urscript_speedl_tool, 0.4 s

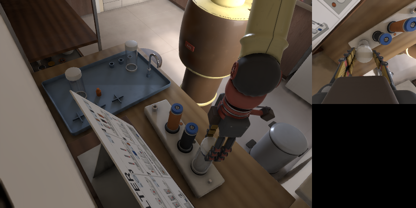R 206 523 289, 0 100 1, -1 -1 100, 57. Base. Camera 720, 6 77 64, 100 -8 0

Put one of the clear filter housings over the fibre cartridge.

speedl(in_tool([0.000, 0.001, 0.001, 0.01, 0.01, 1.97]), a=5)
rq_move(167)
set_base([0.000, 0.000, 0.000])
